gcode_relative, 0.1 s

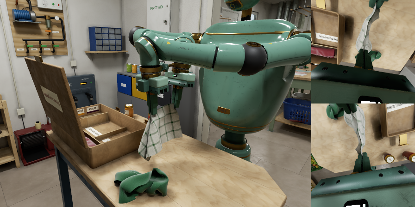R 398 -71 213, 15 0 -99, 0 -100 0, 2. L 515 -70 214, -8 0 -100, 1 100 0, 2. Base. Camera 946 404 438, -65 -70 -30, -73 68 1

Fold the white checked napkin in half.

T1 G91 G1 X0.0 Y0.0 Z0.0 A0.0 B0.0 C0.0 S0.7
T2 G91 G1 X0.0 Y0.0 Z0.0 A0.0 B0.0 C0.0 S0.3
M100 (base) -22.9 1.7 0.0
